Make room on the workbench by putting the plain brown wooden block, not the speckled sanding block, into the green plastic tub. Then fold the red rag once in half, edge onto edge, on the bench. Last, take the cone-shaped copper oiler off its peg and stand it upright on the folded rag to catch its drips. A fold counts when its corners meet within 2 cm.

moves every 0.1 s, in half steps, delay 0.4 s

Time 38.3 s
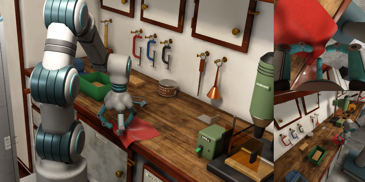C524 R487682564500600500425500434047t500467661i529517661m471516661e453549483

R486512486520510476500
R487514489518508475500
R488512491516506481500
R491508494511506489500
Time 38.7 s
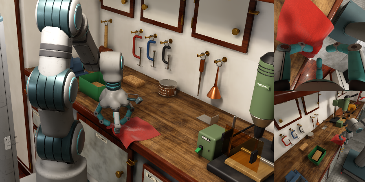C524 R485679562510599507423512437047t500467661i529517661m471516661e451549473

R497504497507504494500
R499502497
R499500497501500498500
hold
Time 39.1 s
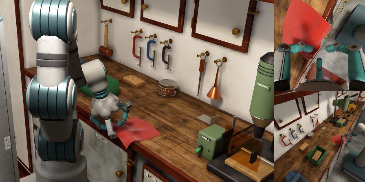C524 R483682560528594519423533445047t500467661i529517661m471516661e450550462

hold
hold
hold
Re500508494
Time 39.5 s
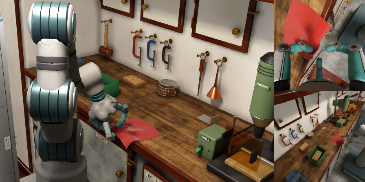C524 R483682559531593521424537447047t500467661i529517661m471516661e450550460

hold
Re501514487
Re501518487
Re501518487
hold
R503506499504500495500e501514487
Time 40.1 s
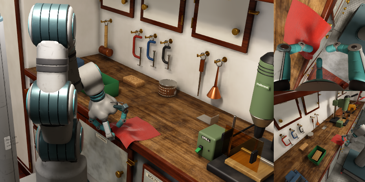C524 R483682559531593521424537447047t500467661i529517661m471516661e451552458

R505516498509498488500e503520482
R505528498514496482500e503530475
R506536496518496475500e505542472
R509542495520494471500e504550469
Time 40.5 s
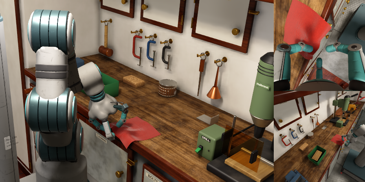C524 R483682559531593521424538448047t500467661i529517661m471516661e451556456

R510542497521494474500
R514536503520494478500
R522536509514494482500
R528526516t500497506
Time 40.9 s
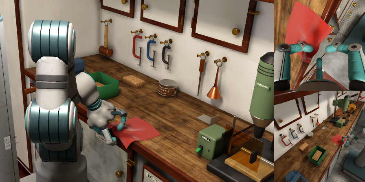C524 R485689559545584532432555451047t500467661i529517661m471516661e452564451

R531514519t500495511
R526496515497500503500t500491515
R518480509t500485519
R511474504t500481519
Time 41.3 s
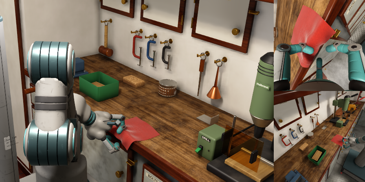C524 R488692561556570544444571457044t500471653i529517661m471516661e452572447

R502470501t500495502
R500480500t500503496
R500492500t500505494
Rt500504496m500498499
